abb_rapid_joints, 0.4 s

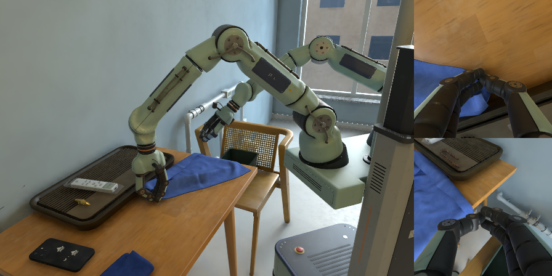R joints -48 73 9 72 16 18 30, 459 506 813, 6 71 -71, 100 -8 0, 0, tips 0 -7 176, 15 4 176, -15 5 177. L joints 80 23 -5 91 -15 53 -164, 126 804 775, 0 0 -100, -39 92 0, 0, tips 0 5 176, 15 -5 178, -15 -10 178. Torso joints 400. Camera -782 873 1384, 87 -26 -41, -30 -95 -4
T_ROB_R: MoveAbsJ [-47.6,73.0,8.8,71.7,16.1,17.6,29.6], vmax, fine, tool0;
T_ROB_R: g_MoveTo 0.0;
T_ROB_R: Set_thumb [0.0,-6.6,175.9];
T_ROB_R: Set_index [15.2,3.7,176.4];
T_ROB_R: Set_middle [-15.2,5.3,176.8];
T_ROB_L: MoveAbsJ [79.6,23.5,-4.5,91.1,-14.6,53.2,-164.0], vmax, fine, tool0;
T_ROB_L: g_MoveTo 0.0;
T_ROB_L: Set_thumb [0.0,4.5,176.4];
T_ROB_L: Set_index [15.2,-5.0,178.0];
T_ROB_L: Set_middle [-15.2,-10.3,178.2];
Set_torso [400.2];

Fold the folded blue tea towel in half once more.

T_ROB_R: Set_thumb [0.0,-7.1,175.9];
T_ROB_R: Set_index [15.2,6.4,177.4];
T_ROB_R: Set_middle [-15.2,6.6,177.9];
T_ROB_L: MoveAbsJ [80.7,22.1,-5.5,92.5,-13.5,53.0,-162.2], vmax, fine, tool0;
T_ROB_L: g_MoveTo 0.3;
T_ROB_L: Set_thumb [0.0,-10.3,168.8];
T_ROB_L: Set_index [15.2,6.0,173.1];
T_ROB_L: Set_middle [-15.2,2.6,172.8];
